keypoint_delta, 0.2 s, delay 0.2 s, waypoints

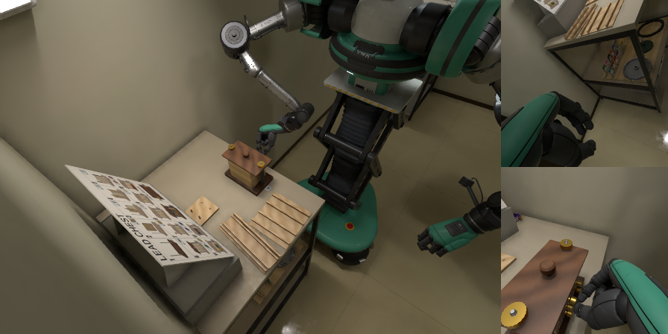R -28 771 694, -33 87 -38, -76 0 65, 0, tips 15 38 124, 16 55 125, 6 44 74, -10 40 66, -21 39 60. L 457 827 336, 0 100 0, 98 0 18, 13, tips 15 -33 124, 24 -61 125, 7 -61 125, -10 -40 66, -21 -39 60. Base. Camera 1672, -7 78 63, 100 9 0

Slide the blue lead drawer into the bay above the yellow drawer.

R497500494500501501500501501t500500500i500500500m500500500r500500500l500500500 L499500500506500501497500500t500500500i501499500m500500500r500500500l500500500 B500500501
